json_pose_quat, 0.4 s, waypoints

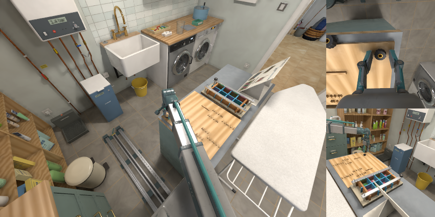R 378 580 868, 0 0 -100, 0 100 0, 42. Base. Camera 6 225 1613, 42 45 -79, 73 -68 0
{"arm": {"position": [0.378, 0.580, 0.868], "rotation": [0.001, 0.000, 1.000, 0.001], "gripper": 0.042}, "base": [0.000, 0.000, 0.000]}

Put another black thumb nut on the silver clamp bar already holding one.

{"arm": {"gripper": 0.000}}
